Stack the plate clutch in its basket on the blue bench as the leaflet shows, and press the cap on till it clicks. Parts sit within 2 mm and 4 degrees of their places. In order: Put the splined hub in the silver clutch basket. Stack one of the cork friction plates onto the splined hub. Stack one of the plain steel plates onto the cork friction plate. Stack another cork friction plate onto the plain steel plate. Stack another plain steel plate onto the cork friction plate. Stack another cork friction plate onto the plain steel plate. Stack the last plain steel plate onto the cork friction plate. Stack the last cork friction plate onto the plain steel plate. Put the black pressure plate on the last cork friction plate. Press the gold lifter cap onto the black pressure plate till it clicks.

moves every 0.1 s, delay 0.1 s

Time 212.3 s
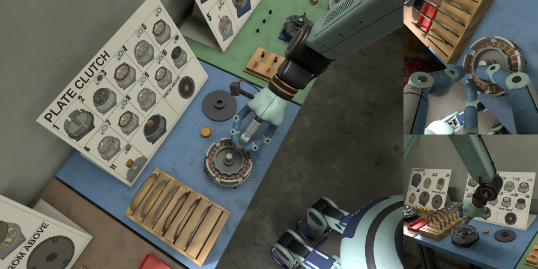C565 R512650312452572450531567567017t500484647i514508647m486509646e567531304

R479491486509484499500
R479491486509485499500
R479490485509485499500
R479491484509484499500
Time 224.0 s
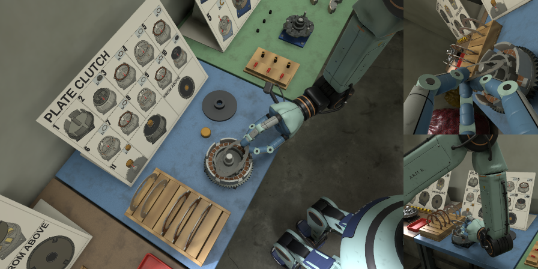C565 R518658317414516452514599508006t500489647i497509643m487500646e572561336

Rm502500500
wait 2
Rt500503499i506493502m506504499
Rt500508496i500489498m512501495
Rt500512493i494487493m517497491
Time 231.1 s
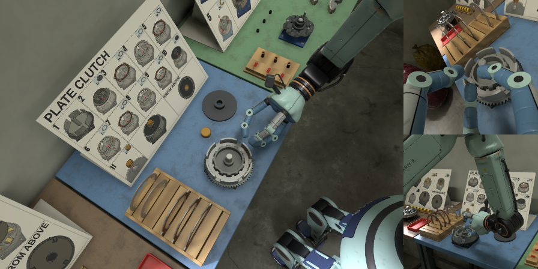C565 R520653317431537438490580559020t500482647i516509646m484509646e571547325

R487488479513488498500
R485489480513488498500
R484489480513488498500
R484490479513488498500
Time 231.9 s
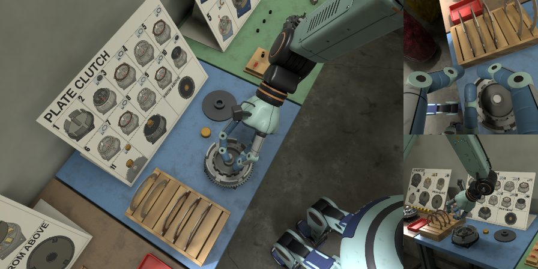C565 R508644299458567438468553579020t500482647i516509647m484509646e565529300

R485492479513488498500
R485494479513488498500
R486496480513488498500
R486498480513487498500
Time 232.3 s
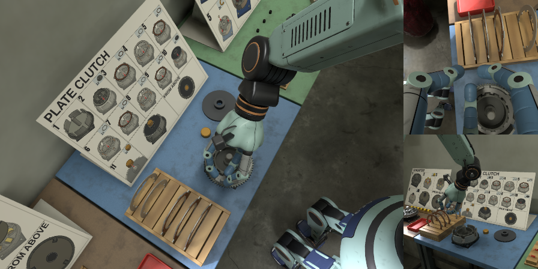C565 R501642290472580446455539581020t500482647i516509647m484509646e564525290

R486500480513488498500
R487501480513488499500
R488502480513488499500
R488502480513488498500
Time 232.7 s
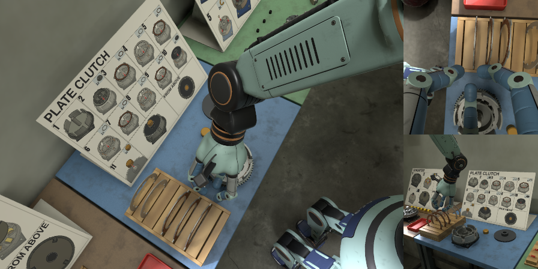C565 R495642282484590459441524577020t500482647i516509647m484509646e561524283

R487502481513488498500
R487501480513488498500
R487501480514488498500
R489503482513488499500
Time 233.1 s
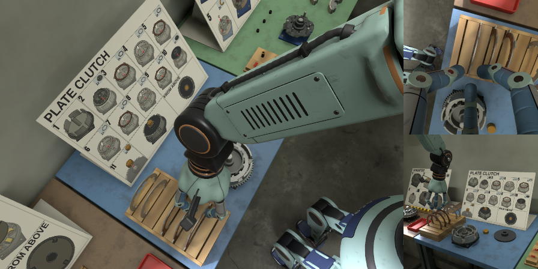C565 R491643275493596474430514570020t500482647i516509647m484509646e558524278

R490506484513488499500
R493508489511489499500
R495508494509491499500
R498507498507494499500
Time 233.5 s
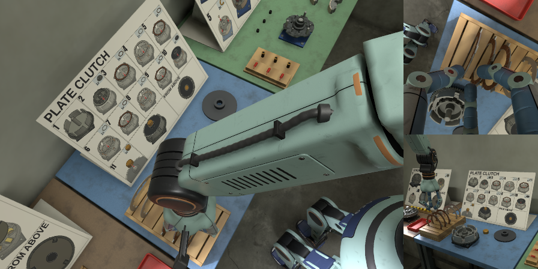C565 R486646269499600493418503557020t500482647i516509647m484509646e552527271

R500506499505496500500
R501504500503498500500
hold
R500500500
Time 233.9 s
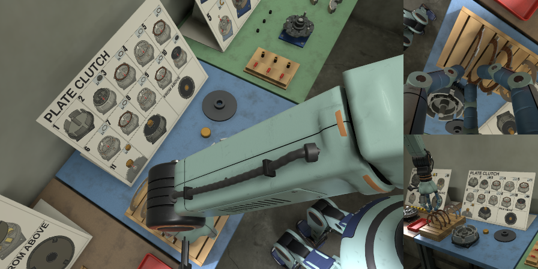C565 R486648269500600500415500553020t500482647i516509647m484509646e551527270

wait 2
R500502500
R500504500
R501507501
R501509501
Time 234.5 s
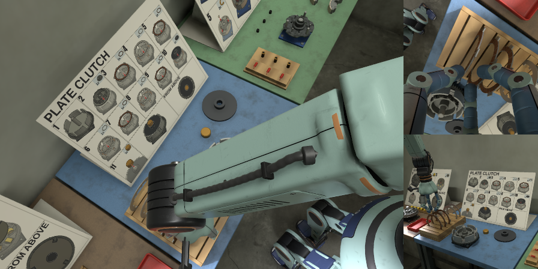C565 R486649269500600500415500553020t500482647i516509647m484509646e550528270

R501510501
R501510500
R500510500
R500509500
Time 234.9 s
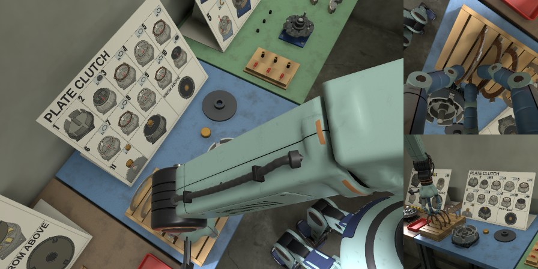C565 R486654269500600500415500553020t500482647i516509647m484509646e547530270

R500506500
R501504500
hold
hold
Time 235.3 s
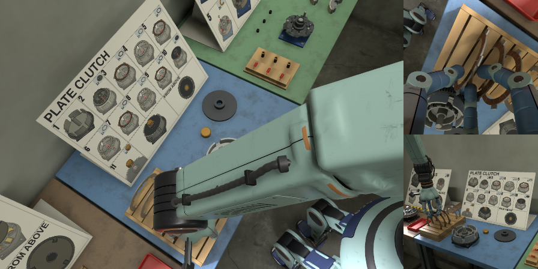C565 R486656269500600500415500553020t500482647i516509647m484509646e546530270

hold
Rt500506500i496498500m504498500
hold
Rt500506500i496498500m504498500
Rt500506500i496497500m504498500
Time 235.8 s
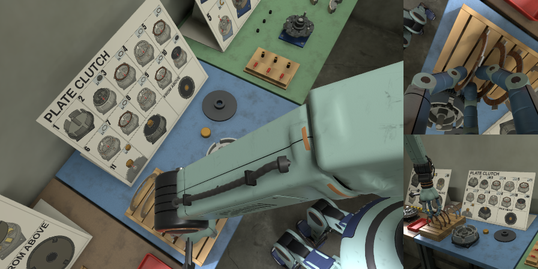C565 R486656269500600500415500553012t500487647i512507647m487507647e546530270

Rt500506500i496497500m504498500
Rt500504500i495497500m504497500
Rt500500499i500500499m505497500
Ri501500499m505496499
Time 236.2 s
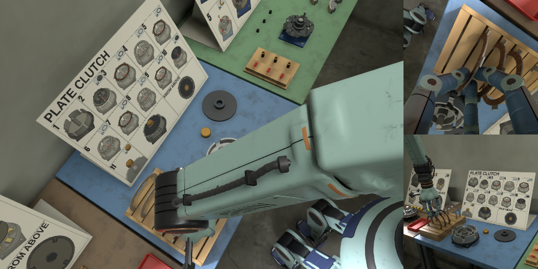C565 R486656269500600500415500553006t500490648i509506647m491506647e546530270

Rm506496499
Rt500506497i495497498m504497497
Rt500512495i489493494m508494494
Rt500516492i484490490m512491490
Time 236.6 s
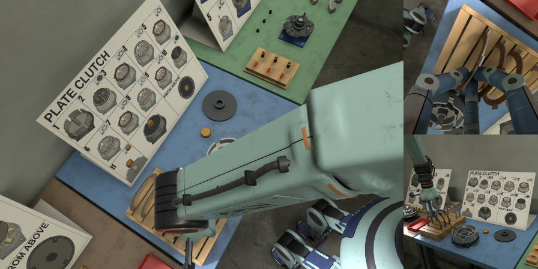C565 R486656269500600500415500553002t500490647i508506646m494505646e546530270

Rt500515492i486490491m513489490
hold
Ri488490492
Rt500514493
hold
R500497500
R500491500
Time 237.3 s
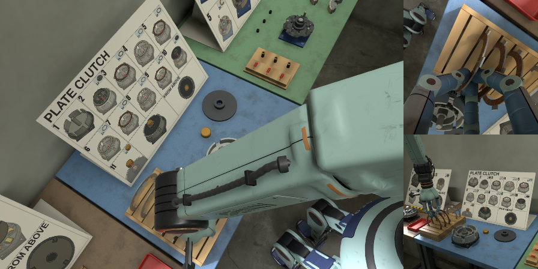C565 R486656269500600500415500553000t500491647i506505645m495505646e547530270

R500483500
R500476500t500514492m512488490
R501473502
R503471505498502500500i489489492
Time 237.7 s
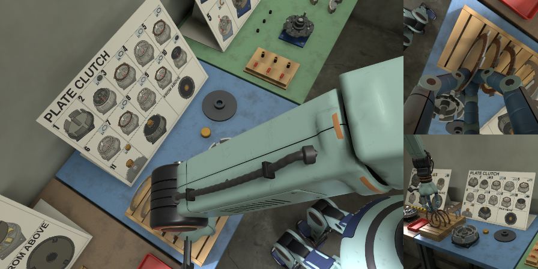C565 R486648269500600500415500553000t500491647i506505645m494504646e550528270

R506473510495505499500
R508479517492508499500
R511485523490510500500m511488491
R514489528489512500500
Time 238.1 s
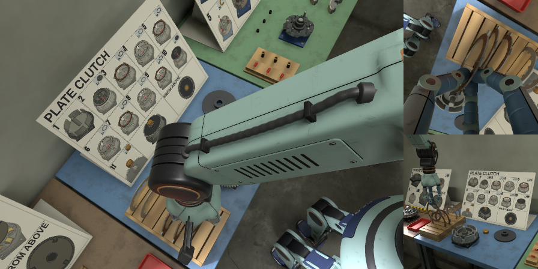C565 R490637276499599489421506561000t500491647i506504645m494504646e560522274

R515491529488513499500
R516493529487513499500
R515495527488513500500
R514497525488513499500
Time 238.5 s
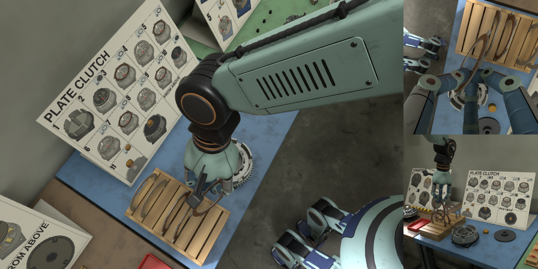C565 R497633288494596471435518574000t500491647i506504645m494504646e566521280

R512500521488513499500i490489492m510488491
R509503517488513500500
R508506514488513500500
R508507513488512499500
